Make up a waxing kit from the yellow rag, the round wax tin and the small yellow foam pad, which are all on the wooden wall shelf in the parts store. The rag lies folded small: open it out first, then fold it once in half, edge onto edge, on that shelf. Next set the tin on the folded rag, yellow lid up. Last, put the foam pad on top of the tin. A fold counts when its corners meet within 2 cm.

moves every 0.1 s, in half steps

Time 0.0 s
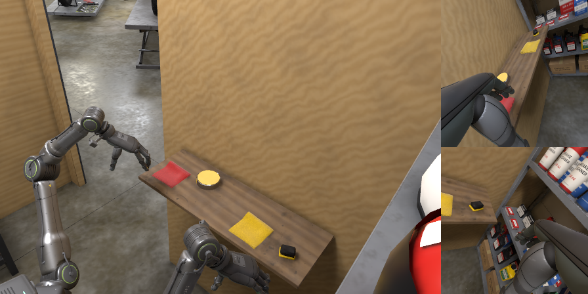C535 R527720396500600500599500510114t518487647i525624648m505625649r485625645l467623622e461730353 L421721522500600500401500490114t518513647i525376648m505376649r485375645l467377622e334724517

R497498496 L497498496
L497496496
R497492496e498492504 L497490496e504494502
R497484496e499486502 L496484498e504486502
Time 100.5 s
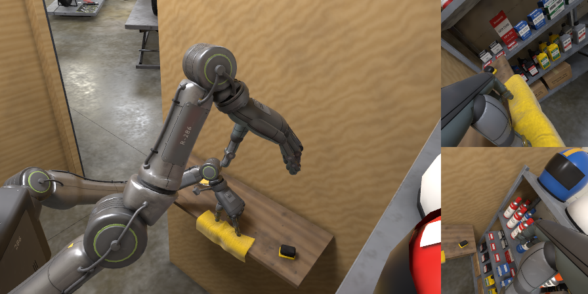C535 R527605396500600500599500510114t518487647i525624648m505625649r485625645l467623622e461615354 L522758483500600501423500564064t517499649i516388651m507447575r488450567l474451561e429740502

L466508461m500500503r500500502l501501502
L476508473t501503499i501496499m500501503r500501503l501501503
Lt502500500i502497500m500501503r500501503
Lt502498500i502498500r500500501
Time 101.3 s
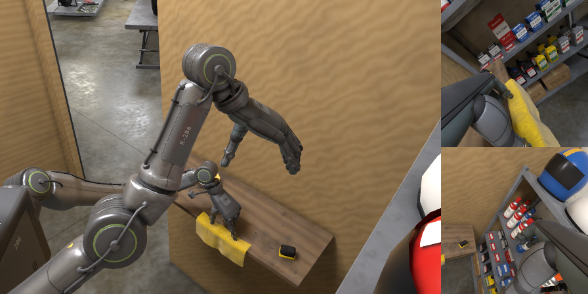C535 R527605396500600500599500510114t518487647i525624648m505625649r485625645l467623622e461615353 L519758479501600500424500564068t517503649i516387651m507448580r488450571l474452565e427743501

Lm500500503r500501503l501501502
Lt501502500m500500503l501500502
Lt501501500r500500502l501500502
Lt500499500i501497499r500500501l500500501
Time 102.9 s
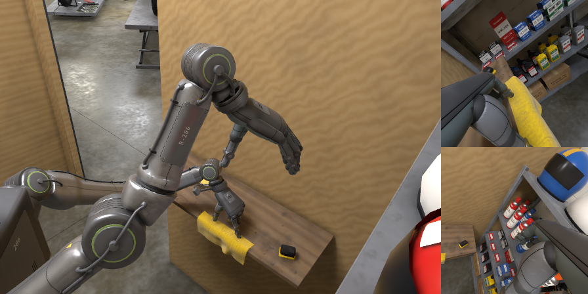C535 R527605396500600500599500510114t518487647i525624648m505625649r485625645l467623622e461615354 L523758484500600500424500565075t519508648i519382650m507448585r489452576l475454569e430740502

L544506553i499493498m500500504r500500503l500500502
L547506557504498502500
L549504561i499497499
L553504562i499499500
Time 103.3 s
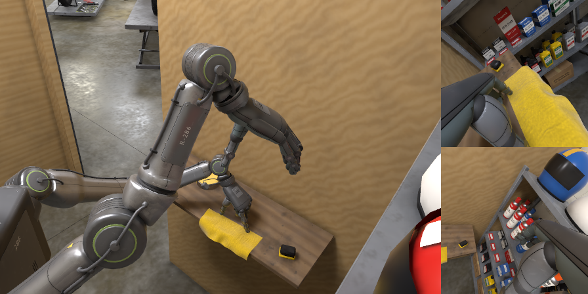C535 R527605396500600500599500510114t518487647i525624648m505625649r485625645l467623622e461615354 L531759493499600500424499565081t518510647i519375648m508448588r489452578l475454570e435733502

L554504565t499500500i499501500
L553502562502496501500i499504501
L548500558t500499501i498505502
L534482546i498506502
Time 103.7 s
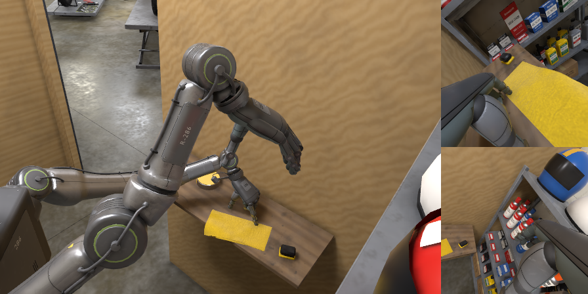C535 R527605396500600500599500510114t518487647i525624648m505625649r485625645l467623622e461615353 L540759502499600499423500564081t518511648i518375647m508448588r489452578l475454571e442723502

L516456529503498499500i498507502
L494434524504490497500
L474422527502480496500i501501500
L455430537501470498500i501498500
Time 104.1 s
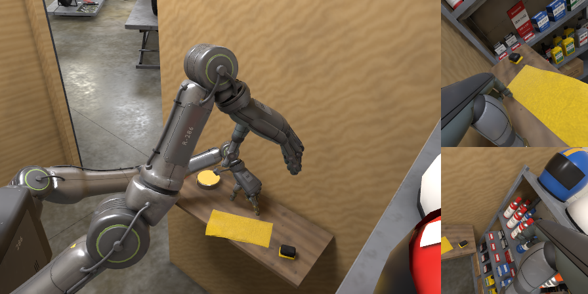C535 R528605396500600500599500510114t518487647i525624648m505625649r485625645l467623622e461615353 L540750507500600500419500559077t518509648i517381649m508448588r489452578l475454571e443718504

L444444545500462500500i501498500
L441456550500458500500
L442462553500456500500
L444464554500454500500
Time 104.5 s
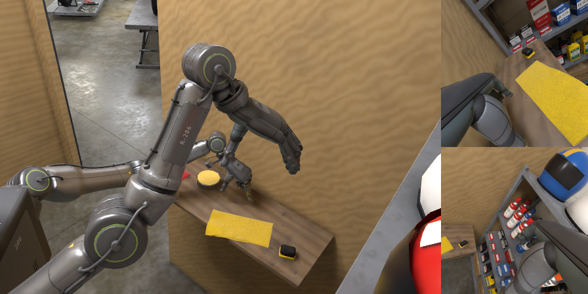C535 R527605396500600500599500510114t518487647i525624648m505625649r485625645l467623622e461615353 L531743515500600500408500539077t518510648i517381649m508448588r489452578l475454571e433721513

L442464553500454500500
L440464552500454500500
L439464554500456500500
L439464554500456500500
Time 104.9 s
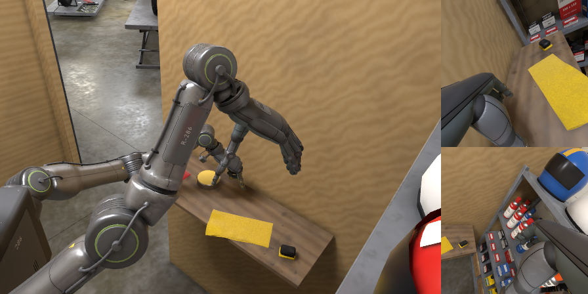C535 R527605396500600500599500510114t518487647i525624648m505625649r485625645l467623622e461615353 L522738524500600500401500515077t518510648i518382649m508448588r489452578l475454571e423721522

L442466553500456500500
L448468547500460500500
L456474540500466500500
L468480526500476500500
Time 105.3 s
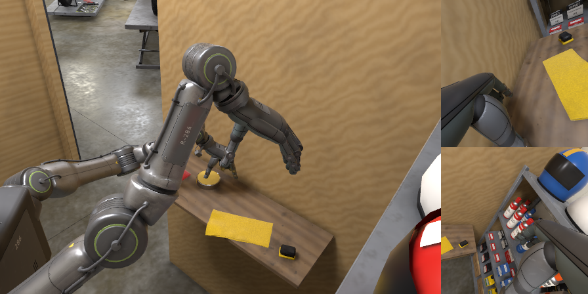C535 R527605396500600500599500510114t518487647i525624648m505625649r485625645l467623622e461615353 L515734531500600500400500496077t518510648i518382649m508448588r489452578l475454571e414719529

hold
hold
hold
hold
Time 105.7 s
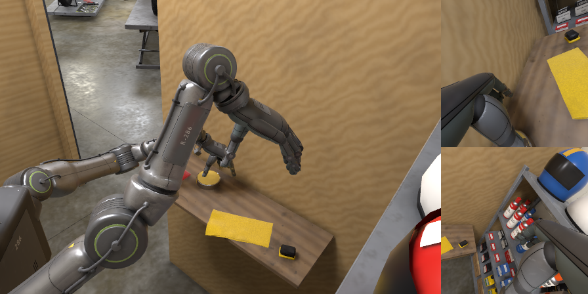C535 R528605396500600500599500510114t518487647i525624648m505625649r485625645l467623622e461615353 L513733533500600500401500490077t518510648i518382649m508448588r489452578l475454571e412718530

hold
L487508477499496502500
L477520454496490503500
L466534425493486505500
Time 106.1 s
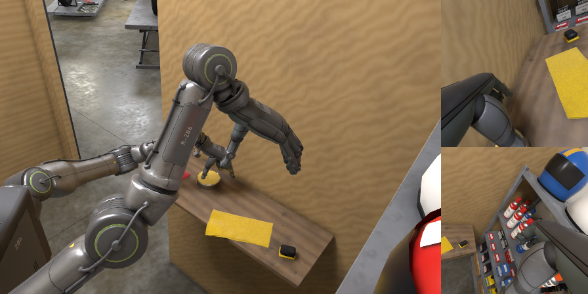C535 R527605396500600500599500510114t518487647i525624648m505625649r485625645l467623622e461615353 L512735530499600499401499487077t518510648i518382649m508448588r489452578l475454571e411719530

L460542406493482505500
L454546396492480507500
L452548390492478507500
L451550389489478508500
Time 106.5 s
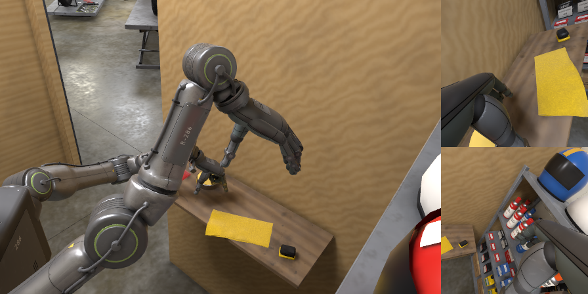C535 R527605396500600500599500510114t518487647i525624648m505625649r485625645l467623622e461615353 L506741516497600495403496478077t518510648i518382650m508448588r489452578l475454571e409729526

L452550390489478508500
L456548401492480507500
L462544414493484505500
L472542437495490504500
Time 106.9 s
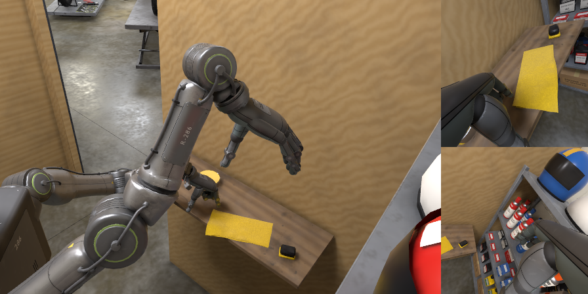C535 R527605396500600500599500510114t518487647i525624648m505625649r485625645l467623622e461615353 L499749500495599490406492467077t518510648i518382650m508448588r489452578l475454571e408741518

L482540461496494503500
L490540481
L496538495
L503526515501500503500
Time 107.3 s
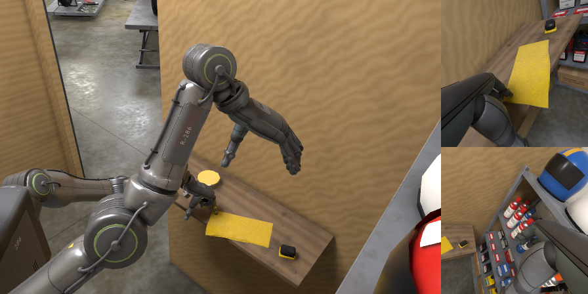C535 R527605396500600500599500510114t518487647i525624648m505625649r485625645l467623622e461615353 L497757496494599488407490465077t518510648i518382650m508448588r489452578l475454571e407747513

L513514534505500503500
L519508553507500504500i500497499
L523508562506500506500i500496499
L525508568506500506500
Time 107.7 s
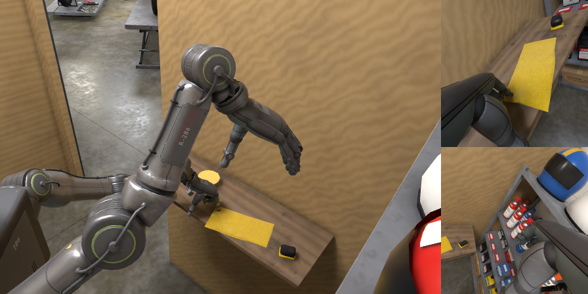C535 R527605395500600500599500510114t518487647i525624648m505625649r485625645l467623622e461615353 L500757503494599491407491465077t518510648i519381649m508448588r489452578l475454571e407745515

L525508568508500506500i499496499
L523506567508500506500i499497499
L521502559508500506500
L513476543i499500500
